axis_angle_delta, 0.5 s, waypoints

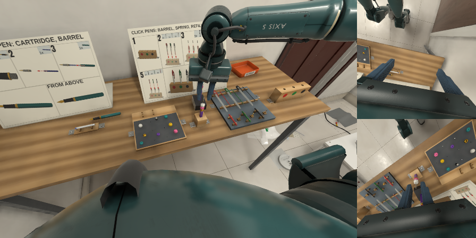R 431 -205 153, 1 0 -100, 33 94 0, 22. L 311 364 288, 0 0 -100, 0 100 0, 110. Base. Head -16 51. Camera 102 -21 478, 61 -18 -77, -28 -96 0

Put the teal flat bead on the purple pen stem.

right position: -1.4 9.4 2.0; rotation: -0.62 0.75 0.22 0.2
left position: 0.0 0.0 0.0
base: 0.0 0.0 0.0
head: 0.8 -0.2
